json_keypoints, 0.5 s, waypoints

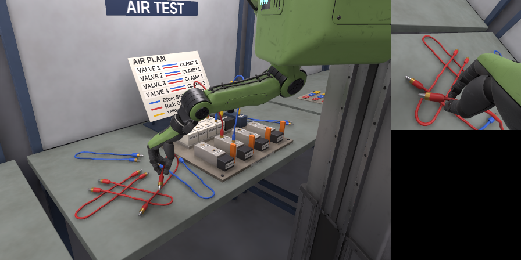R 288 -280 949, -4 4 -100, 93 -37 -5, 0, tips 20 38 125, 21 56 126, 6 33 91, -11 44 113. Base. Camera 303 397 1361, -15 -91 -39, -99 16 0
{"arm": {"points": [292.8, -285.2, 1068.7, 278.7, -276.3, 949.5, 297.2, -283.7, 948.4], "thumb": [19.6, 38.0, 125.0], "index": [21.3, 56.0, 125.9], "middle": [5.5, 33.3, 91.3], "ring": [-11.5, 44.3, 113.2]}, "base": [0.0, 0.0, 0.000]}

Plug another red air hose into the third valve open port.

{"arm": {"points": [330.8, -337.5, 1184.0, 293.7, -392.1, 1083.3, 312.8, -397.9, 1081.4], "thumb": [19.8, 40.6, 124.4], "index": [21.1, 53.7, 125.0], "middle": [5.6, 33.2, 91.3], "ring": [-11.2, 43.0, 112.6]}, "base": [0.2, 0.0, 0.000]}
